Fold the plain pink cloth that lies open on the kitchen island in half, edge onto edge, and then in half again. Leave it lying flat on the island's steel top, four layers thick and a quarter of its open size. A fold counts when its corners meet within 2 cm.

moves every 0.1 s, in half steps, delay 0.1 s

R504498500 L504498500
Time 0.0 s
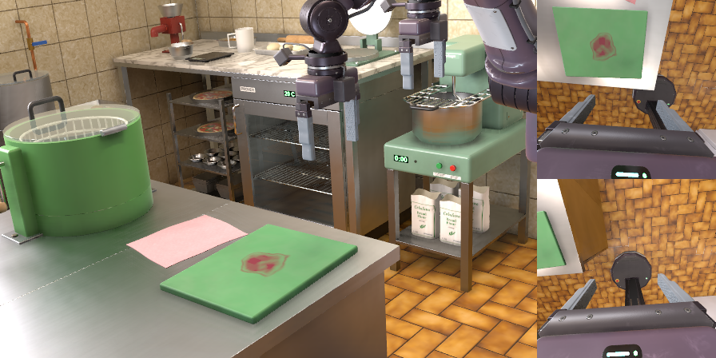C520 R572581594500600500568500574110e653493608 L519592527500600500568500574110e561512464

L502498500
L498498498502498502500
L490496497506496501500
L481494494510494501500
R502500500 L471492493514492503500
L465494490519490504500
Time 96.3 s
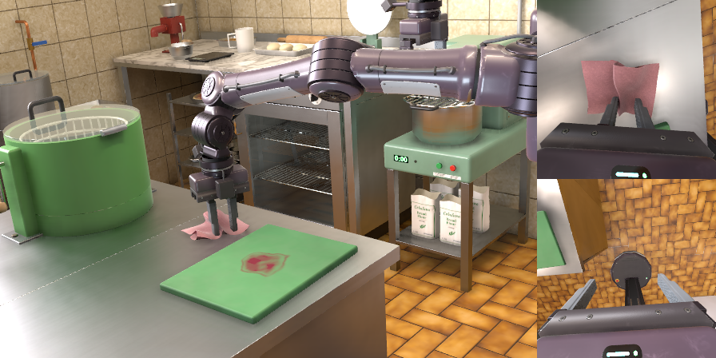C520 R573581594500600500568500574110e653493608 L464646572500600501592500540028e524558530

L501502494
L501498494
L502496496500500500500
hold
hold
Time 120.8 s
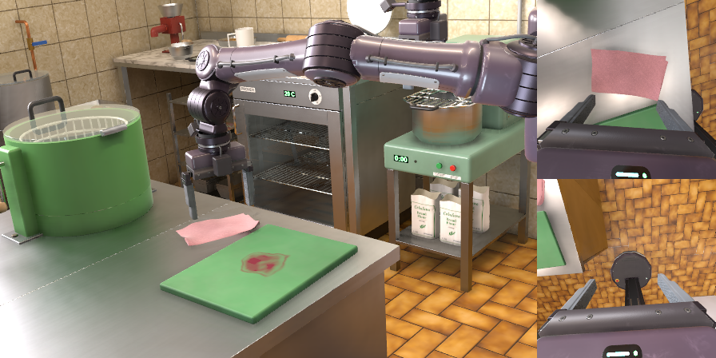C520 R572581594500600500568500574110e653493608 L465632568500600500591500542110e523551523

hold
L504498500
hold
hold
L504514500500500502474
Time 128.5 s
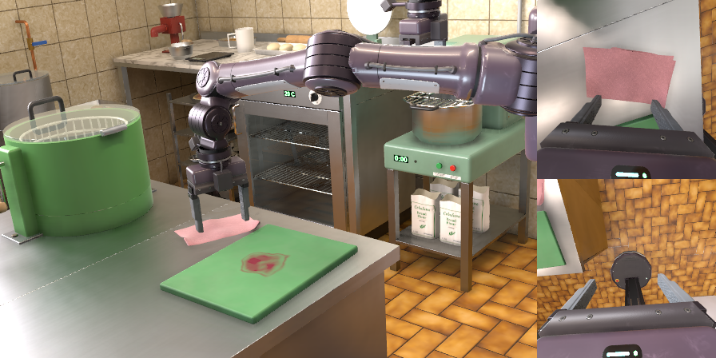C520 R572581594500600500568500574110e653493608 L464640568500600500591499542074e523555524

L506498499500500502472
hold
hold
hold
hold
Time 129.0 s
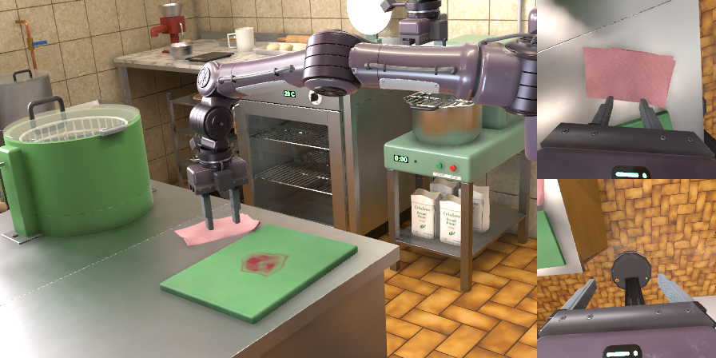C520 R572581594500600500568500574110e653493608 L464640568500600500591500542046e523554523

hold
L506512499500502500500
L506524499500504500500
L506526501500504500500
L504520500
L504516500
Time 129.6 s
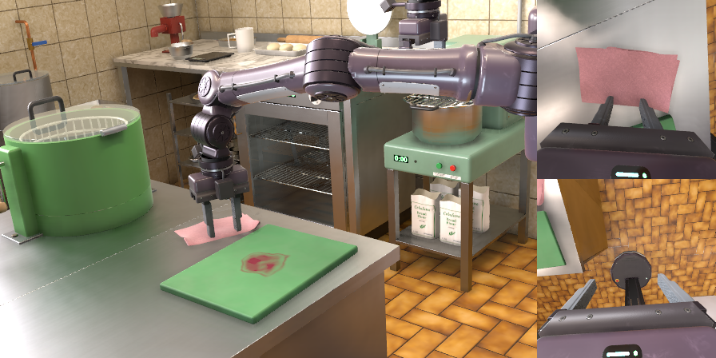C520 R572581594500600500568500574110e653493608 L464645568500600500592500540046e523557524

L504512500
L506514499
hold
hold
L506514497498500498494
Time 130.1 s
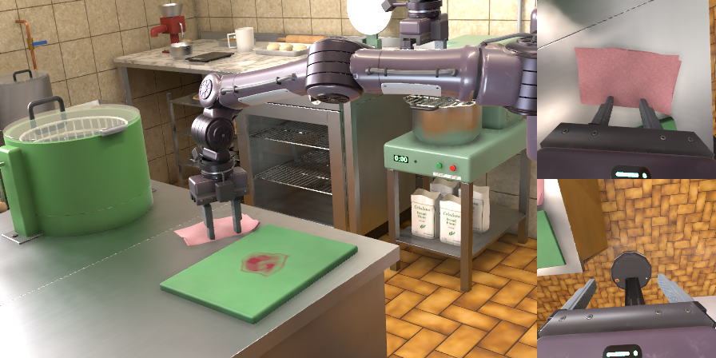C520 R573581594500600500568500574110e652493608 L464646569499600501592500540046e523558524

hold
hold
hold
hold
hold
L506514497500500500495
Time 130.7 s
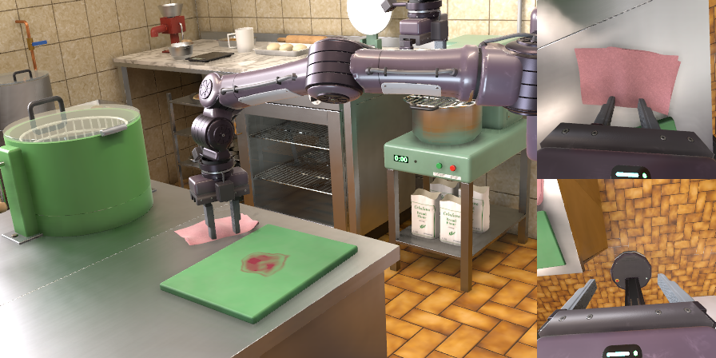C520 R573581594500600500568500574110e652493608 L464646569500600501592500540040e523558525

hold
L506514497498500498500
hold
hold
L506512497498500500506
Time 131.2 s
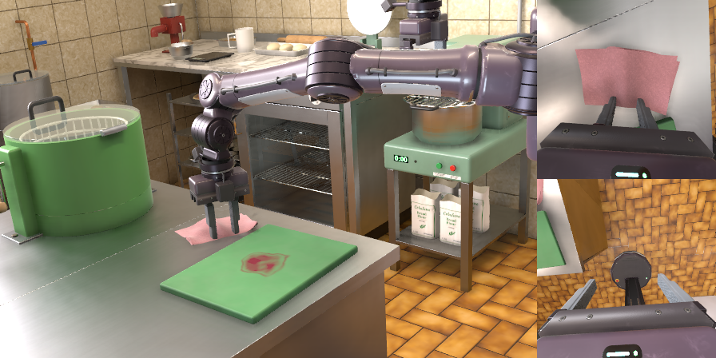C520 R573581594500600500568500574110e652493608 L464646569500600501592500540036e523558525

L506510497498500498512
hold
L504510498500502500500
hold
L506508495
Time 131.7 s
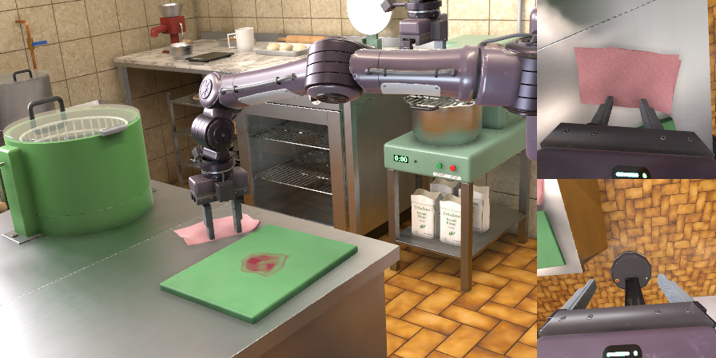C520 R573581594500600500568500574110e653493608 L464646569499600501592500539047e523558524

L506494495
L504480498498500498535
L499472510
L498474520
L497486524e518510560
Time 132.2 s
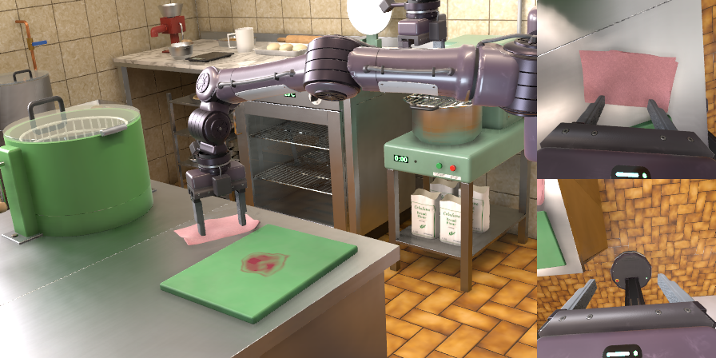C520 R572581594500600500568500574110e653493608 L463641571500600501592499539083e524557529

L496498523
L498500516
L502502504
L506508497
L508516495
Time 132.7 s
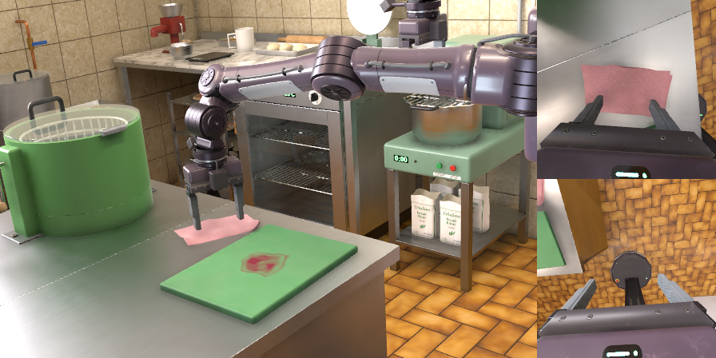C520 R572581594500600500568500574110e653493608 L462642575500600500592499539083e527560537

L508520497
L506518499
L506514499
L508514497
L508514497500500500500
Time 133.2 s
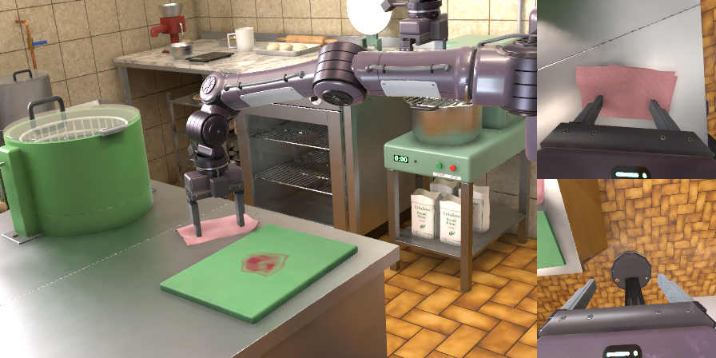C520 R573581594500600500568500574110e653493608 L461645575500600500592500539082e527562538

hold
hold
hold
L508514497500500500495
hold
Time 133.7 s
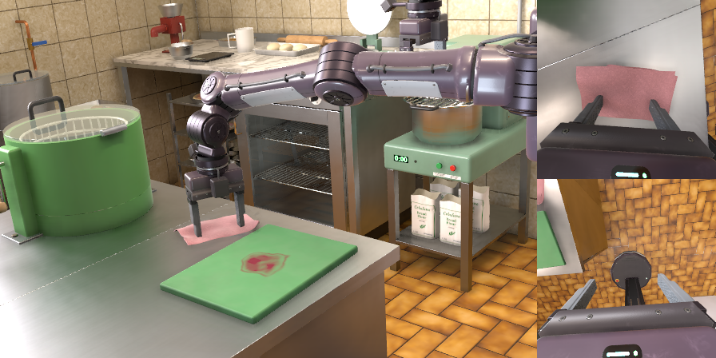C520 R573581594500600500568500574110e653493608 L461645575499600501592500539082e527562537

hold
hold
L506514497498500498493
hold
L508514497500500500494
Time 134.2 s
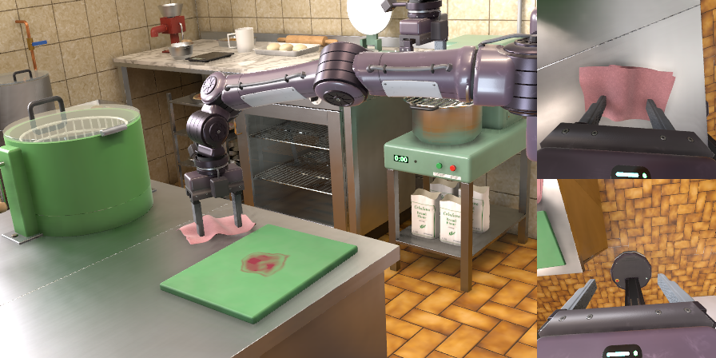C520 R573581594500600500568500574110e653493608 L461645575500600500592500540071e528563539

hold
L506514495500500500493
hold
L506516497498500498494
hold
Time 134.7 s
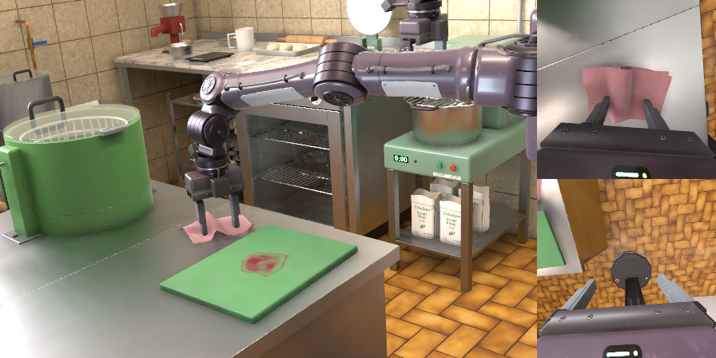C520 R573581594500600500568500574110e653493608 L461646575500600501592500540053e527563539

L508514497
L508514497500500500500
hold
hold
hold
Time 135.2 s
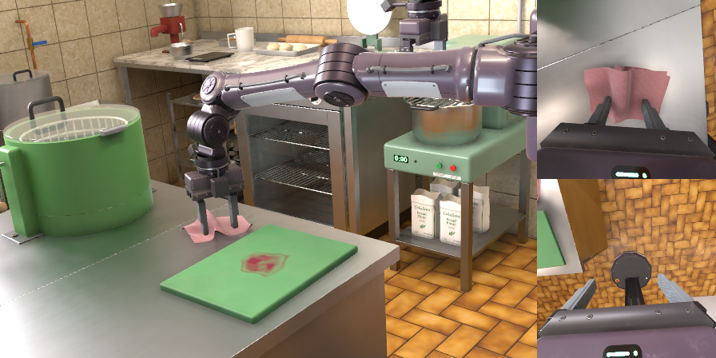C520 R572581594500600500568500574110e653493608 L461645575499600501592500540053e527562538

L508516495500500500494
hold
hold
hold
L506514497
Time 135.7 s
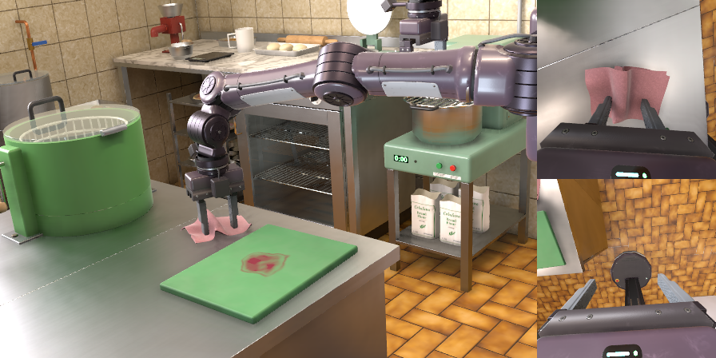C520 R573581594500600500568500574110e653493608 L462645575499600501592500540048e527562537

hold
L506514497498500500493
hold
L506516495500500498494
hold
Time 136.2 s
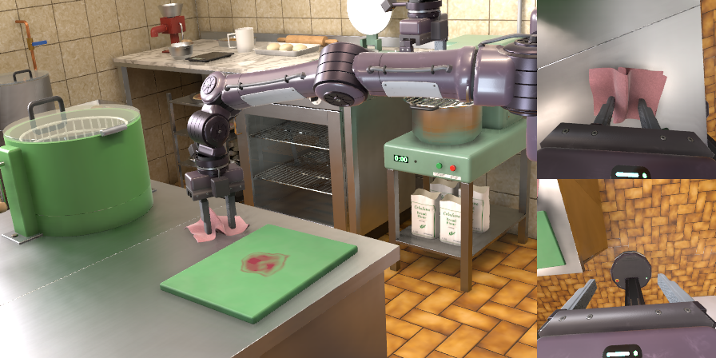C520 R573581594500600500568500574110e653493608 L462646575500600501592500540036e527563539

L506514495498502500494
hold
L508514495500500500500
hold
L506514495
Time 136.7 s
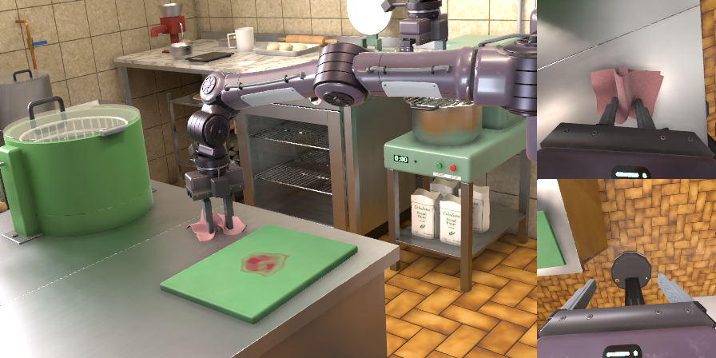C520 R573581594500600500568500574110e653493608 L462645575499600501592500540030e527562537

hold
hold
L506514495500500498494
hold
hold
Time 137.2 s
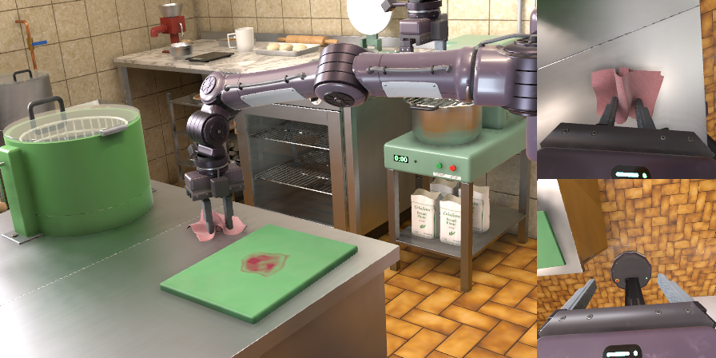C520 R573581594500600500568500574110e653493608 L462645575500600501592500540030e527563539

hold
hold
hold
L508514497498500500494
hold
L508514497500502498496
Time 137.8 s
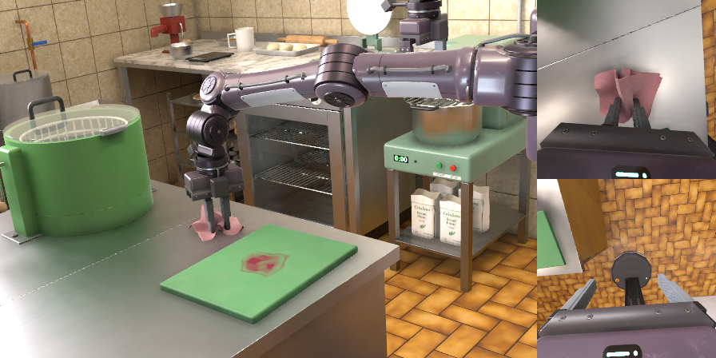C520 R573581594500600500568500574110e653493608 L461645575499600500592501540019e527563539

hold
L508514495500500500500
Le497504490
hold
hold
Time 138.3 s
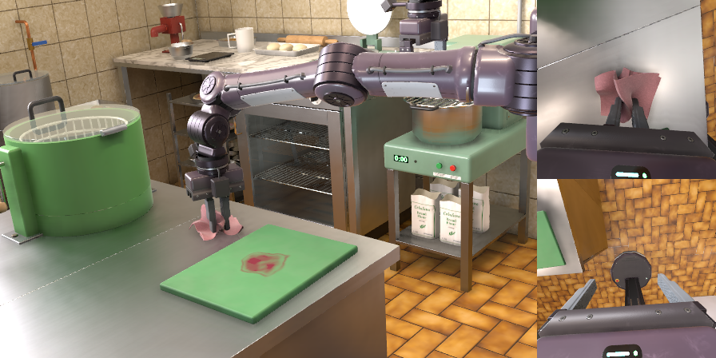C520 R573581594500600500568500574110e653493608 L462645575499600501592500540016e527562538

L506514497
hold
hold
hold
L506502495
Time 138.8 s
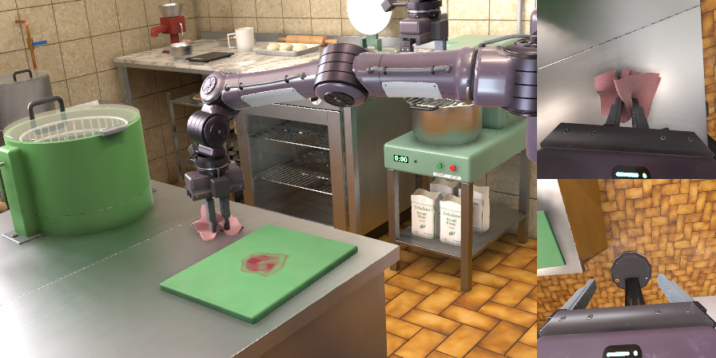C520 R573581594500600500568500574110e653493608 L462645575499600501592500540016e527563538

L508494495500500500493
L506490497500500500500
L506486497500500500493
hold
hold
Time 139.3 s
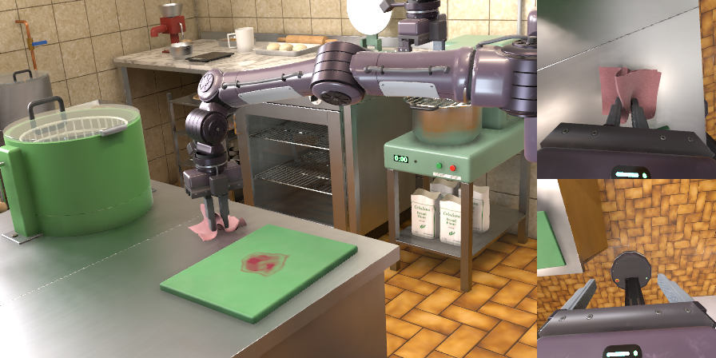C520 R572581594500600500568500574110e653493608 L461644575500600500592500540008e527561537

hold
L508498497500500500497
hold
hold
hold
L508494497
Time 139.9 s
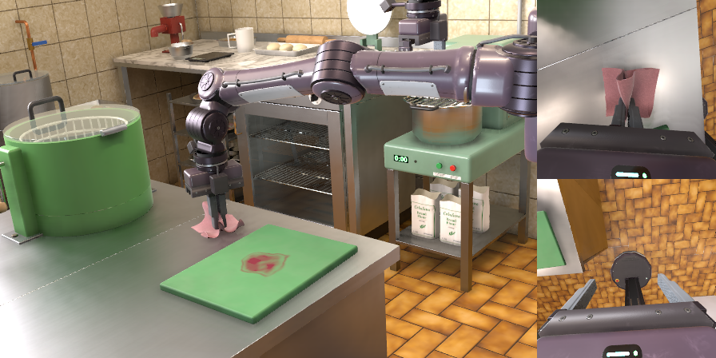C520 R572581594500600500568500574110e653493608 L462644575500600500592500540004e527561537

L506488497500500500490
L506482497
L508478499
L508478497e500484498
L508480497e500486500
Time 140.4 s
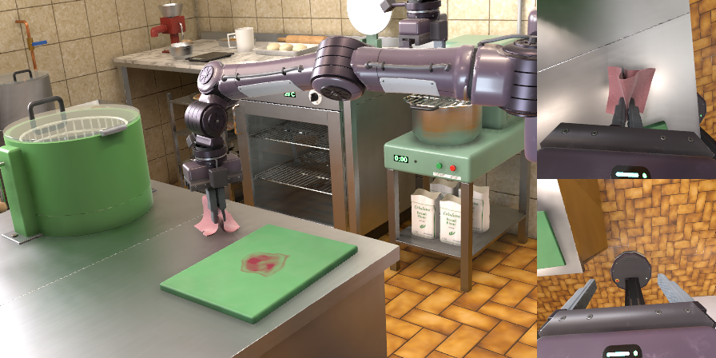C520 R572581595500600500568500574110e653493608 L461639575500600500592500540004e527558537

L508486497e503498506
Le503506508
L506498497
hold
hold
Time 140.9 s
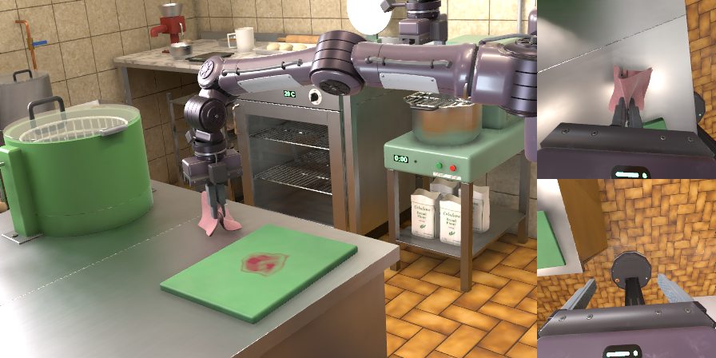C520 R572581594500600500568500574110e653493608 L461638575500600500592500540004e527557537

L510504497
L512510497
L514514497
L512514497
L512514499
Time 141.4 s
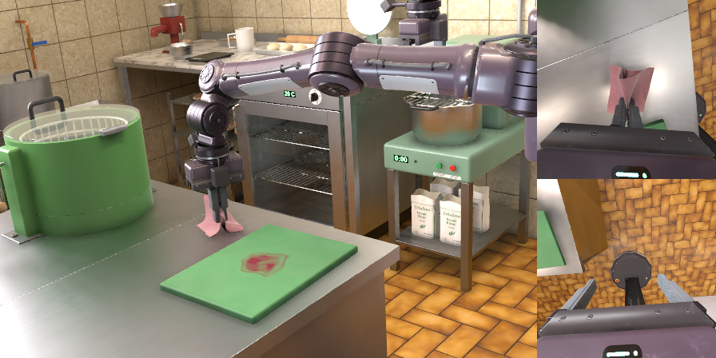C520 R572581594500600500568500574110e653493608 L463641574500600500592500540004e526557534

L512510499
L510506499
hold
hold
hold
L508502497500500500510
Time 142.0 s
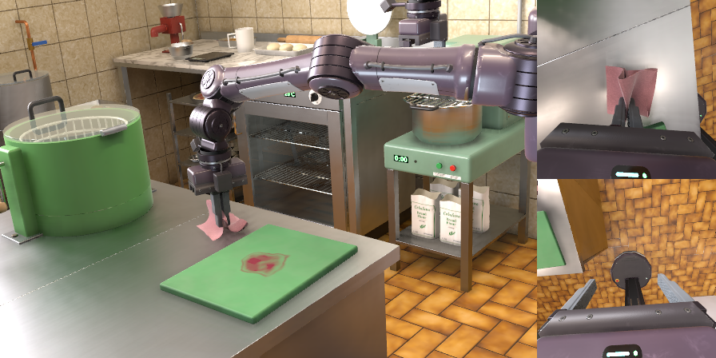C520 R572581594500600500568500574110e653493608 L463643575500600500592500540004e525558533

L508508495500500500508
L506512495
L506512497
L506512499
L506510499500500500509
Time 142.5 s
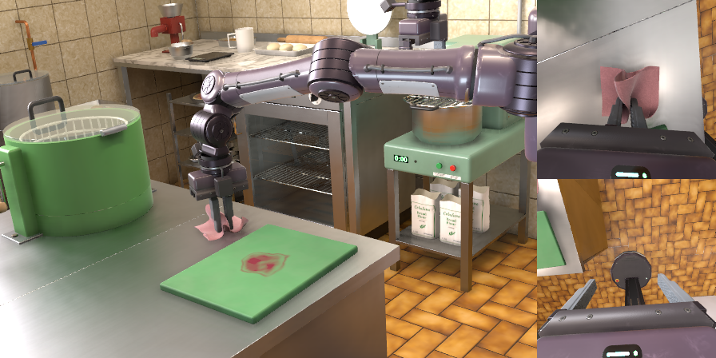C520 R572581594500600500568500574110e653493608 L464645574500600500592500540012e525559533

hold
hold
hold
L506508497500500498512
hold
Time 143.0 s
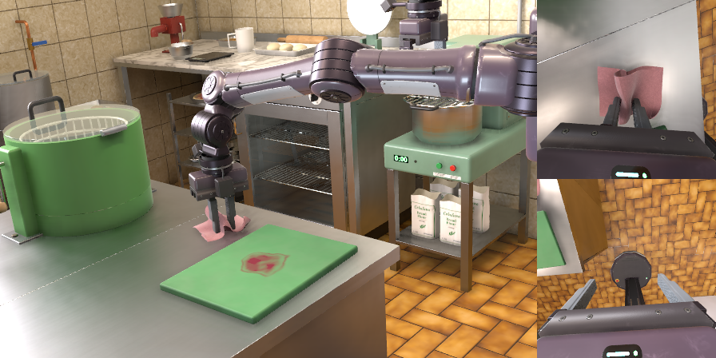C520 R572581594500600500568500574110e653493608 L464645575500600501592500540033e525560534

L506510495
hold
L506508495500500500512
hold
hold
hold
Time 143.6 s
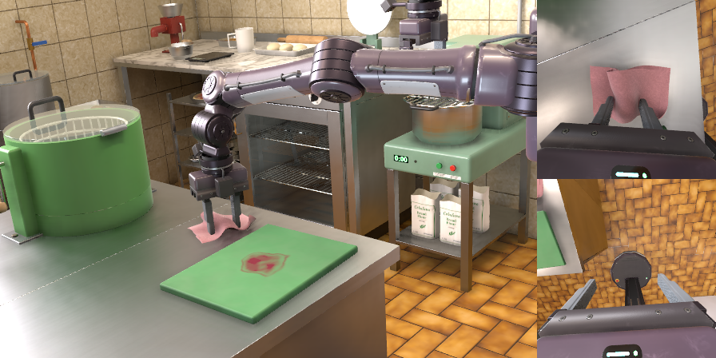C520 R572581594500600500568500574110e653493608 L464645575500600501592500540045e525559533

L506510495500500498513
hold
hold
hold
L506510495500500498512
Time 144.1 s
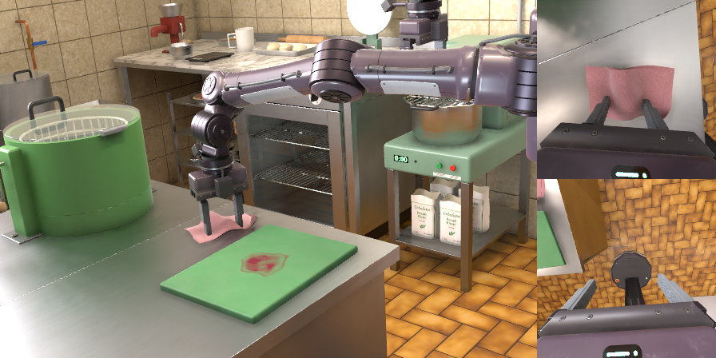C520 R573581594500600500568500574110e653493608 L464645575500600501592500540058e525560533

hold
hold
hold
L508510495500500498511
hold
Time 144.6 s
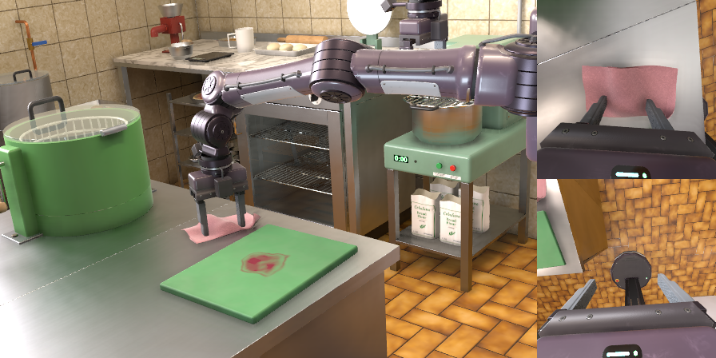C520 R573581594500600500568500574110e653493608 L464645575500600501592500540079e525560533

L506510495500500498510
hold
L508506495
L508492495
L505474493500500498522
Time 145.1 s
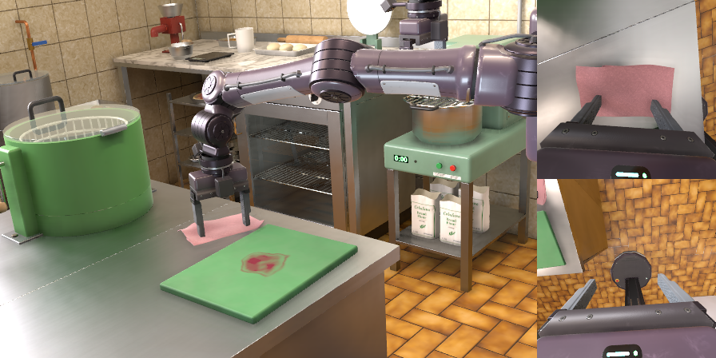C520 R572581595500600500568500574110e653493608 L464645574500600500592500540089e525559533

L507462493
L511458491
L514460484
L514462480498500502500
L512470481
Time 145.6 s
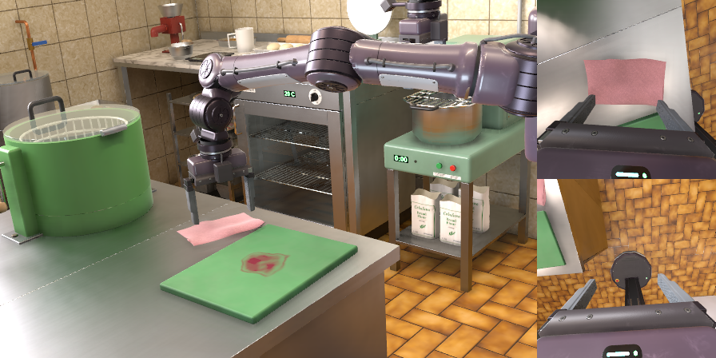C520 R572581594500600500568500574110e653493608 L465635571500600500592500540110e524552526

L510478485
L509488491
hold
hold
hold
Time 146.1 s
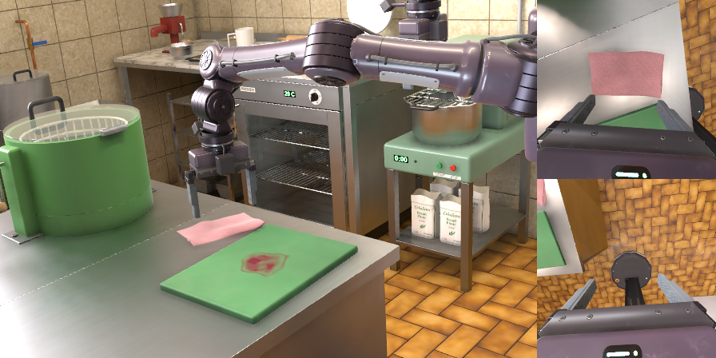C520 R572581594500600500568500574110e653493608 L466632570500600500592500540110e523550523

L504508504500496500460
L505520510500492500460
L507528513500490500460
L507530513500490500500
L507528509500494500460
